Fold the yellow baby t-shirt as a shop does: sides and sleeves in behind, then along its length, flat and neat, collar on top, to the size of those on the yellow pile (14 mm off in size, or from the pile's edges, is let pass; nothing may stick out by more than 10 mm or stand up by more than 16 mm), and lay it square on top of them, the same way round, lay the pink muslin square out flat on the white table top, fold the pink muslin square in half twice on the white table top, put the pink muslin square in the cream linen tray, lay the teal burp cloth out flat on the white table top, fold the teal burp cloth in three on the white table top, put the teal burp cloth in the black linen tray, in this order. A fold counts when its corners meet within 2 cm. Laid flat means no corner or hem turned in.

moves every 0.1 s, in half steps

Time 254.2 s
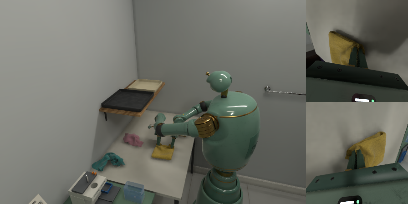C526 R530750555473583451477445420003e605693620 L504749561489583446530555578004e510685521

hold
hold
hold
R499498497500500500514 L499498497500500500504
R499496494500500500508 L499498494500500500507
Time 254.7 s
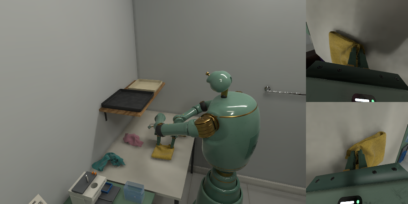C526 R530750554474583451477445420016e605693620 L504749561489583446530555578011e509685521

R497496493 L497498493
R500496493500500500506 L499496494500500500507
R500496496 L500494496
R500494496 L500494496
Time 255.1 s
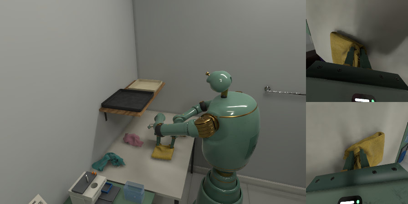C526 R530749553474583451476445420018e604693619 L503749560489583446530555578018e508684520

R502492501 L500494500
R505492508 L502490508
R507488514 L505488515
R511484516 L504486519
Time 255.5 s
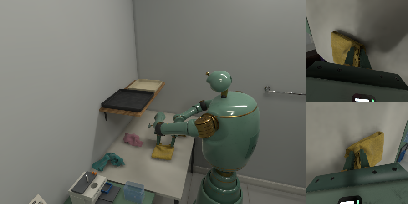C526 R531747555474583451476445420018e605692621 L504747562489583446530555578018e509683521

R511482516 L505484522
R510482518 L506482520
R509482515 L505482515
R508482510 L502482511
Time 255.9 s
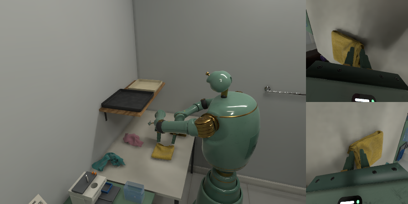C526 R533743559474583451476445420018e607690624 L504743566489583445530555578018e511681525

R505484503503500499500 L501482506
R501484498504500500500 L501482498504500500500
R500482493507500500500 L502484494508500498500
R498482489511502498500 L501482491511500498500
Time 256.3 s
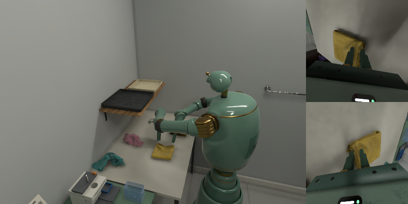C526 R533740558474585455476449418018e606687625 L505740566490585449530552580018e508678524

R496482488514502497500 L502482489513500499500e472484465
R496482488516502498500e474480488 L503482488516500498500
R498482489517502499500 L503484488516500498500
R498484489517502499500 L501484487516500498500
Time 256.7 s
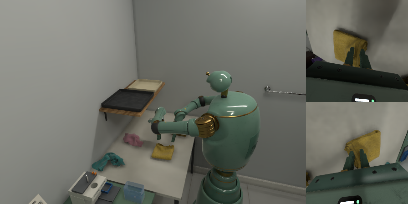C526 R532737556474590464474457413018e601682623 L505736564490590458531543585018e503676516

R498486489516502498500 L501486487514500497500
R498488489513502499500 L502488489514500497500
R498488492513502499500 L503490492511500498500
R499490494510500499500 L502490494508500498500
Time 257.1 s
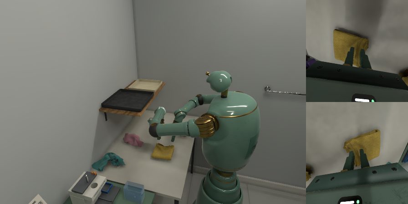C526 R531734554474593475472468409018e595677620 L505734561492594468532533589018e499676508

R500494496
hold
L500498500500500500500
hold
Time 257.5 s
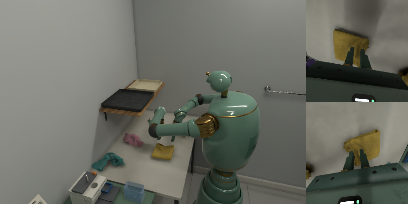C526 R531733554475594475473469409018e594676619 L505733561492595469532532589018e498676507

R499500497 L501498498
R495502492 L498502492503500499500
R494504484502500501494 L495504482504500498493
R489504476 L493504474505500496500
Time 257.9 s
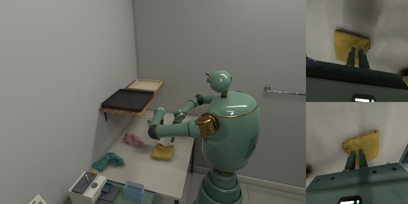C526 R530734551475594476473469409012e593676618 L504734559493595471532530590011e498677504

R486504474503502499500 L492504471506500494500
R485506471503502499500 L491504470508498495500
R485506469503500502496 L490504467508498495497
R485506469503500502500 L490506465506500494505
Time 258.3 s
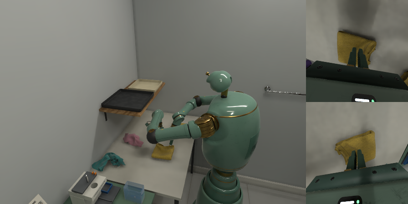C526 R527735545474594478472471408005e589677612 L502735552497597476533524592006e496678495

R485506469503500502495 L488506464506500494490
R483506468 L490508465508498495500
R483506468502502501500 L490508465508498495500
R483506470504502500500 L490506467508500495500
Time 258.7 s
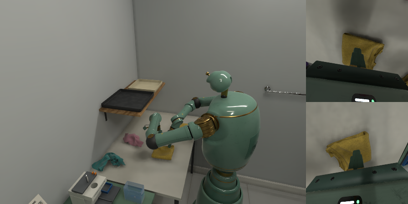C526 R523737539474594480472473408000e584677605 L500737544500598481533518593000e495680484

R484506473 L491506470506500494500
R485506476503500502500e487508468 L490506475506498494500
R485508476503500502500 L490508475504498493500
R483510475504500500500 L490508475504500493500
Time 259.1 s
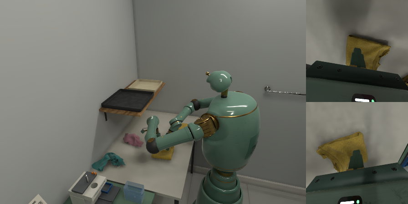C526 R519739533473595483472475407000e581678598 L497738539505599485533512594000e495681476

R480510475 L490510475506500494500
R480508475503500502500 L488510478506500494500
R481508478503502502500 L487510480504500493500
R483510482504502500500 L489510481504498493500
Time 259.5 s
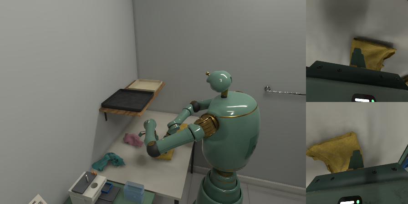C526 R515741528473595486471478407000e578678590 L495741534510599489533507594000e496682469

R485512486 L492510483503498495500
R490510489502500501500 L493512488502500497500
R495510492 L497512493
R497512498 L498512496
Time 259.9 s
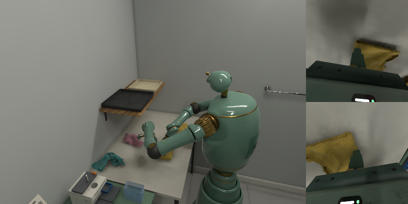C526 R513743526473595487471479407000e577679585 L493743532512599491533505594000e497683466

R499512497 L499512497
R501512498e504514493 L502514501
R501514498 L502514501
R502516501e506518494 L500514500
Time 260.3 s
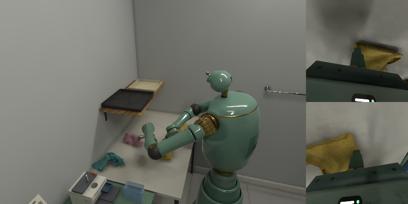C526 R513747526473595487471479407000e578681583 L493746532512599491533505594000e498684466

R502516501 L501514498
R500514500 L500514500503500499500
R500512500e503516495 L500512500
R501510498 L500508500500500500500
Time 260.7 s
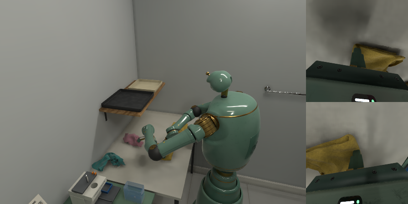C526 R513750526473595487471479407000e579684582 L493749532512599492533504594000e498686466

R502508501 L503506499
L502504501
hold
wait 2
L501500498
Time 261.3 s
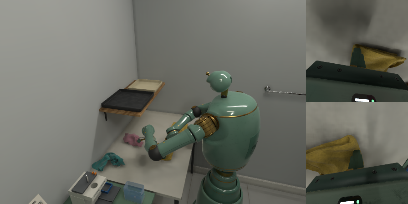C526 R513751526472595487471479407000e579685582 L493750532512599491533504594000e499687466

R501502498 L501502498
R498504499 L501506498
R498506499 L503506499
L503506499
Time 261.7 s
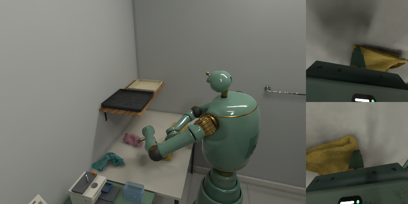C526 R512752526473595487471479407000e579686581 L494751532512599491533504594000e499687466

R500504500 L502506501
R500504500 L500506500
R500504500 L501504498
L501504498
hold
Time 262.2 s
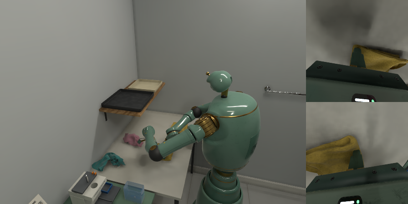C526 R512752526472595487471479407000e580686581 L494752532512599491533504594000e499688466

hold
R500498500e518540490 L501496498
R503492499 L503490499
R504488500 L503484499
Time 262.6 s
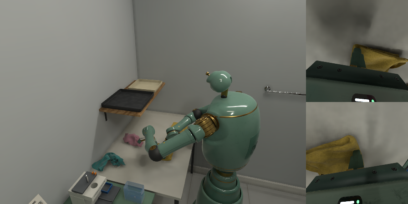C526 R513751526473595487471479407000e582691580 L494751532512599491533504594000e499687466

R504482500502500501500e492480512 L504480498
R504480500 L504480498
R504480500 L506482499
R506482502e494480513 L506484499
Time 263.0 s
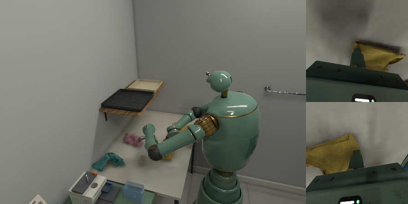C526 R513748526472595487471479406000e580687583 L495748531512599491533504594000e498685465

R507486500 L507486497
R513488499 L512492496
R519492496 L516496494
R523492494 L522496492
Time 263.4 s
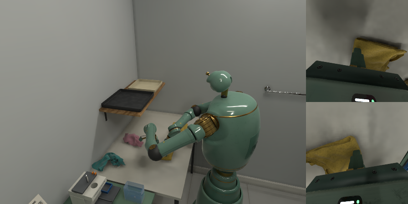C526 R517745526472595487471479407000e580685585 L497746530512599491533504594000e498684464

R526494493 L523496494
R523496494 L523498494
R519498496 L518500495
R512502496 L512502496
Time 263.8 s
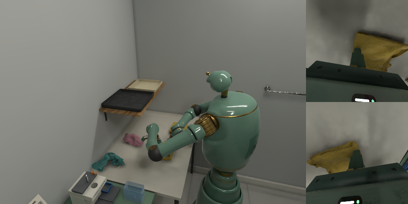C526 R521744524472595487471479407000e581685588 L501746529512599491533504594000e498684462

R508506498 L507506497
R506512499 L504512498
R504516500 L504516498
R503518499 L503516499
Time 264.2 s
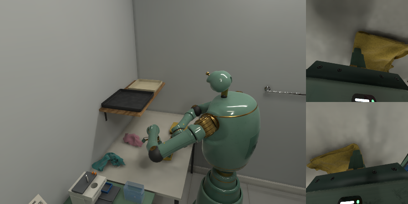C526 R522747524472595487471479407000e581686588 L502748529512599491533504594000e499685462

R503520499 L503516499
R504516498 L503514499
R503512499 L503510499
hold
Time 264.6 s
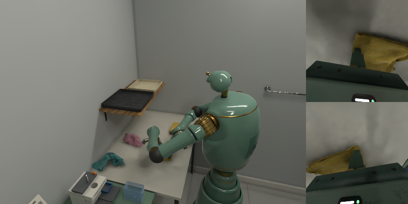C526 R522750524472595487471479407000e582688587 L502751529512599491533504594000e500687462

L502502501
hold
hold
R500500500
R500502500 L500502500
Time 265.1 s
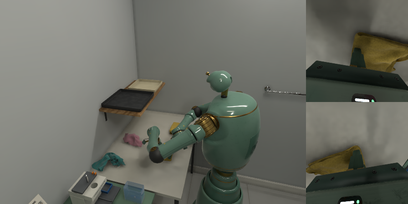C526 R522751524472595487471479407000e582688587 L503751529512599491533504594000e500687462

R501504498 L501504498
R500506500 L501504498
R498506499 L501506498
R498504499 L503506499
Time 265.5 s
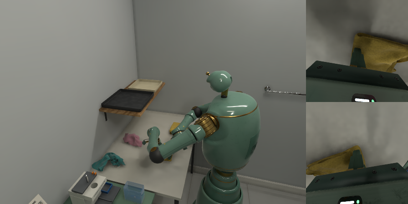C526 R522752524472595487471479407000e582689587 L503752529512599491533504594000e500687462

R499504497
hold
L501506498
R500504500
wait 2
R498496499 L502498501
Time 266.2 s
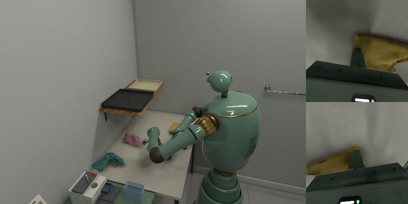C526 R522752524472595487471479406000e582689586 L503753529512599491533504594000e500687462

R500488500 L502490501
R500482500 L501482503
R502478501 L499476502
R503474502 L498474503
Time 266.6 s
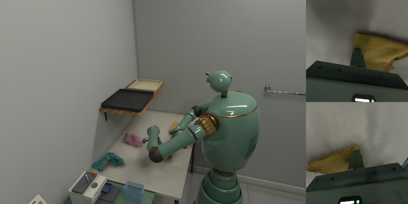C526 R522749524472595487471479407000e581687587 L503749529512599491533504594000e499686462

R503474502 L498474503
R502476504498498499500 L498476503
R501480506498498499514 L498478506498500499514
R505482508500500500508 L498480511498500499508
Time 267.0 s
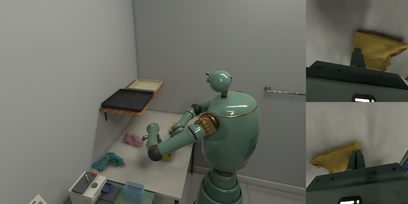C526 R522744525473595486472479406014e581684590 L502744530512599491533505594007e498684463

R507484512501500498500 L499482516499500502505
R507484519500500496506 L500484522498500503500
R509486527502500494512 L503484528498500503506
R510486533502500494500 L504486534497500505500
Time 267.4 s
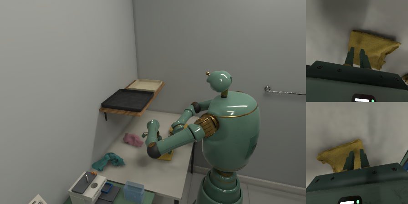C526 R524741529475596487471480406018e581681593 L502741534511599490533506594018e497683468

R510486535502500494506 L506486539497500508506
R513490539502500494500e509496530 L504486541497502508500
R513492539502500494506 L504488541497502505506
R511494538502500494500 L504492541498500503500
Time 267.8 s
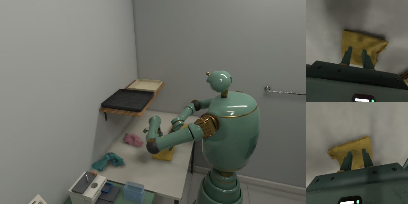C526 R526738537479597488471482406030e583680600 L503738543506599487533510594030e495682478

R512494536502500494500 L506494539500500504500
R514498533 L508498536498500503500
R513498535501500498506 L508498536498500503506
R511500538502500497500 L507500538
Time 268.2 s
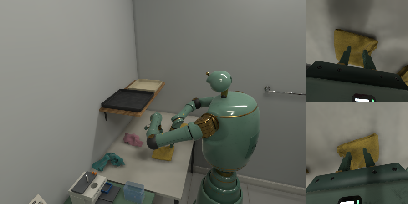C526 R529738545482598489470484406036e585678606 L504738551504599486533512594036e496682487

R511500538 L507498538499500502500
R512500536499500497500 L509498537
R512500536499500497509 L510498535497500501509
R512500534e516502523 L510500533
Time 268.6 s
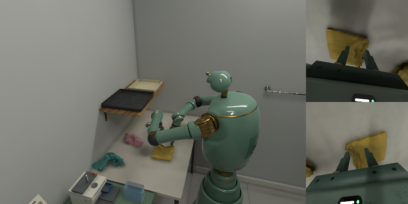C526 R531738553484598489470484406045e589677612 L506738559503599484533514593045e497682496

R511500531501500498500 L508498529
R508500524501500498500 L505498522
R505498518 L504498517
R503498509 L503500509
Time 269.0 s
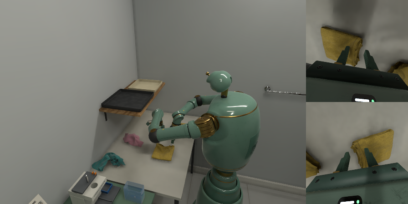C526 R533738558485598489470485406045e591677615 L507737564503599483533514593045e499682501

hold
R500500500
R500500500
L500500500
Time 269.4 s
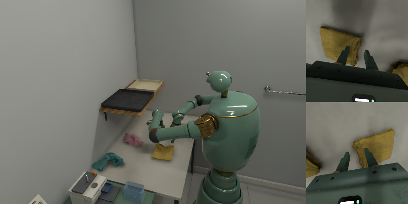C526 R533738559485598489470485406045e592677616 L507738565503599484533514593045e499682502

R500504500 L500504500
R500508500 L501510498498500499500
R498512499 L503514499
R498516499 L503514499498500499500
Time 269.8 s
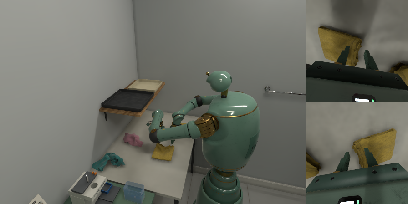C526 R532740559485598489470485406045e592678615 L507740565504598483533515593045e499683502

R498518499 L502516501
R499518502 L502518501498500499500
R499518502 L503518499
R499516502499500502500 L503518499
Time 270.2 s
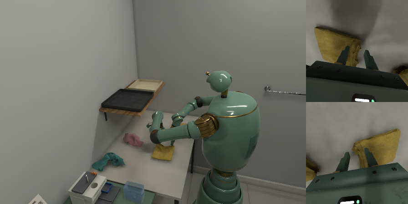C526 R532744559485598489470485406045e592680615 L507744565505598482533516593045e501685503

R498516499 L500516500
R500516500 L500514500500502500500
R500514500 L501514498
R500512500 L503514499500500500500
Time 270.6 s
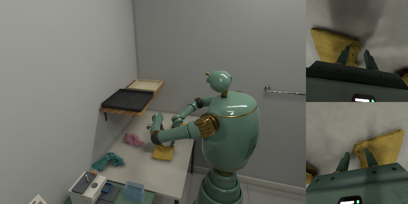C526 R532747559484598489470484406045e592682614 L507747565505598481534516593045e502687503

R500512500 L502514501
R502514501 L500512500
R502514501 L500512500
R502510501e505512496 L503510499500500500500
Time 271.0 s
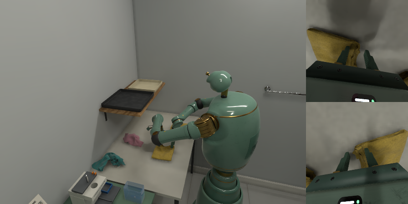C526 R532750559484598489470484406045e593684613 L507750565505598481534516593045e503689503

R500508500 L503508499
R500506500 L500506500
L500504500
hold
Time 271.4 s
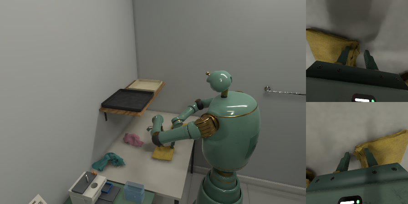C526 R532752560484598489470484406045e593685613 L507752565505598481534516593045e503690504

hold
R503500499
L501500498
R500502500 L501502498
R498504499 L501504498
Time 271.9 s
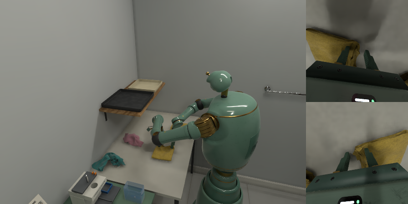C526 R532752560484598489470484406045e593685613 L508752565505598481534516593045e503690503

L501504498
R500502500 L501504498
R500502500
R500504500 L501504498
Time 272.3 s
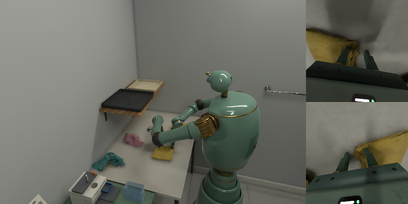C526 R532752559484598489470484406045e593686612 L508753565505598481534516593045e503690503

R501504498
hold
hold
hold
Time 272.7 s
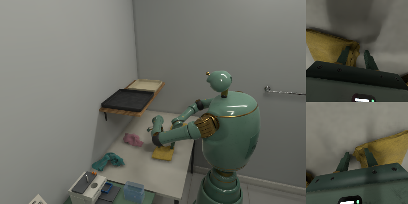C526 R532753559484598489470484406045e593686612 L508753565505598481534516593044e504690503

R500500500500500500496 L499502497498500499497
R499500497499500502493 L499502497498500499493
R498502496 L500502496497500501500
R498502496497500501497 L500502496497500501497
